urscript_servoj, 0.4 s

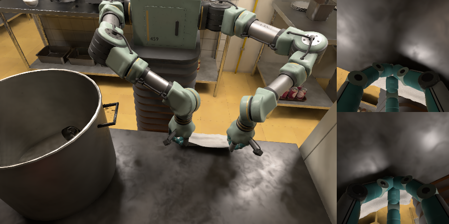R joints 95 -8 -119 75 -89 76 25, 447 102 42, -14 0 -99, -87 -48 13, 0, tips 0 -7 147, 6 4 147, -8 6 147. L joints 93 51 -114 101 -112 88 -10, 452 308 41, -15 0 -99, 84 -52 -13, 1, tips 0 6 147, 8 -4 147, -8 -6 146. Torso joints 446. Camera 960 82 693, -72 -4 -70, -9 100 3
servoj([1.6649, -0.1413, -2.0825, 1.3154, -1.5475, 1.3285, 0.4281]) # right
rq_move(255) # right
set_thumb([0.000, -0.007, 0.147]) # right
set_index([0.006, 0.004, 0.147]) # right
set_middle([-0.008, 0.006, 0.147]) # right
servoj([1.6179, 0.8895, -1.9842, 1.7548, -1.9496, 1.5361, -0.1699]) # left
rq_move(254) # left
set_thumb([0.000, 0.006, 0.147]) # left
set_index([0.008, -0.004, 0.147]) # left
set_middle([-0.008, -0.006, 0.146]) # left
set_torso([0.446])

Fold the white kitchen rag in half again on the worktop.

servoj([1.6140, -0.1930, -2.1213, 1.0481, -1.5672, 1.3347, 0.2550]) # right
rq_move(175) # right
set_thumb([0.000, 0.025, 0.124]) # right
set_index([-0.031, -0.019, 0.110]) # right
set_middle([0.027, -0.015, 0.112]) # right
servoj([1.5658, 0.7938, -1.9425, 1.5340, -1.9527, 1.4497, -0.2366]) # left
rq_move(181) # left
set_thumb([0.000, -0.024, 0.124]) # left
set_index([-0.029, 0.016, 0.111]) # left
set_middle([0.025, 0.014, 0.115]) # left
